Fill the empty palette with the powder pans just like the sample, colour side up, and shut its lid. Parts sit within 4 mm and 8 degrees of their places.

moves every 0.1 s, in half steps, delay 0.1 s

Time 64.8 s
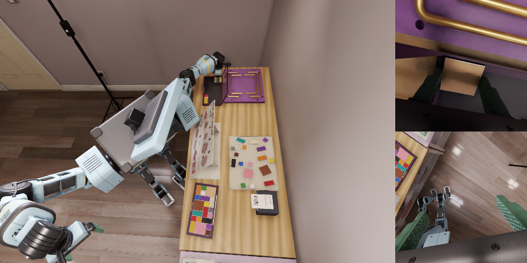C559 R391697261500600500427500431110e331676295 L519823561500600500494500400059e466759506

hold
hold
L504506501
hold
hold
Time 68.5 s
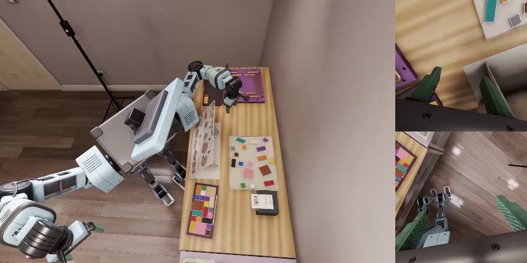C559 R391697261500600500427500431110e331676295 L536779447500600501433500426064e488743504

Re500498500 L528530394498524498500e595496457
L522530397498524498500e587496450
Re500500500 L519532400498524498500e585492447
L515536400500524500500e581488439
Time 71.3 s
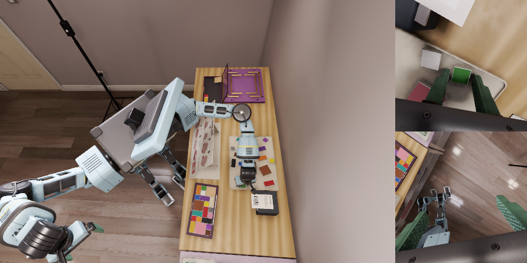C559 R391697261500600500427500431110e331675295 L546824344500600500402500481038e541732412

L500506500
hold
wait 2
L500500500500500500487
hold
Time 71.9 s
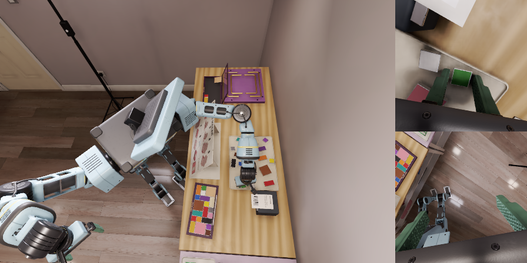C559 R391697261500600500427500431110e331675295 L546824344500600500402500481038e541732411

hold
hold
L499492504
L500476510500500500495
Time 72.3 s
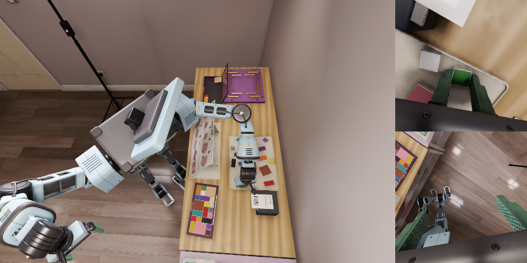C559 R391697261500600500427500431110e331675295 L546824344500600500402500481029e541732412

L504464530
L509462559
L513464585500496502500
L516464601500490502500
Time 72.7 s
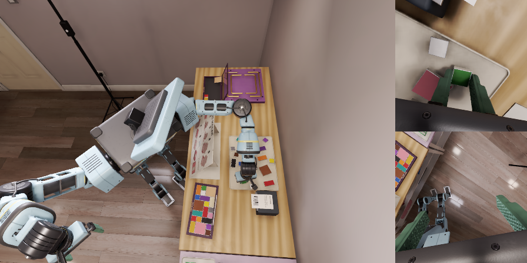C559 R391697261500600500427500431110e331675295 L547817353500600500402500481029e542727425

L517466607500486500500e491496617
L517468607502484500500
L517468607502484500500
L517468605500484502500
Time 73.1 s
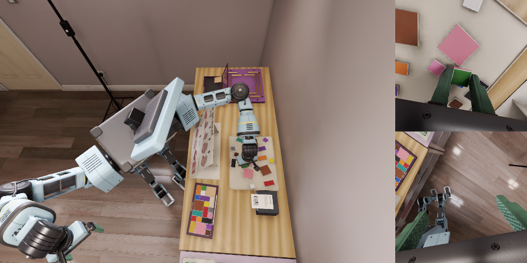C559 R391697261500600500427500431110e331675295 L551810376500600500404500471029e539727450

L514470603500482502500
L512468602502480500500
L510466602502480500500
L508464603502478500500
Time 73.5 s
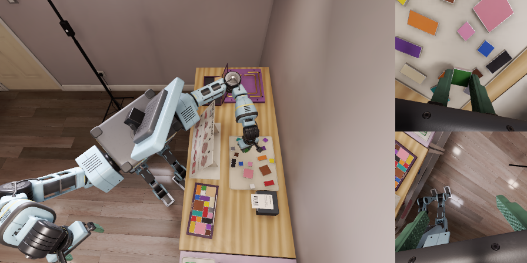C559 R391697261500600500427500431110e331675295 L554802398500600499409500458029e528733473

L502464604502478500500
L495464606502478502500
L487464607502478502500e426556563
L482464606502476500500
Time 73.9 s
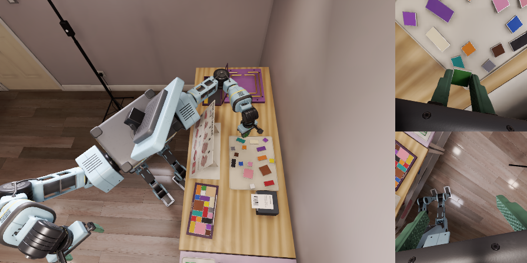C559 R391697261500600500427500431110e331675295 L553795421500600499417500444029e513747489

L478464603502476500500
L473464600500476502500e425522543
L467466601500476502500e420492546
L459468603502476502500e410478548
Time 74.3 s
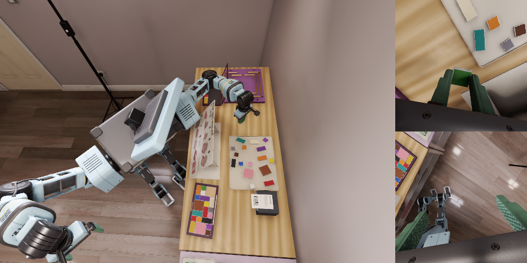C559 R391697261500600500427500431110e331675295 L548787443500600499429499430029e495752500

L454468600502476500500e405474543
L452470597502476500500e409482532
L449474593500476500500e407492524
L444480592500476502500e402484519
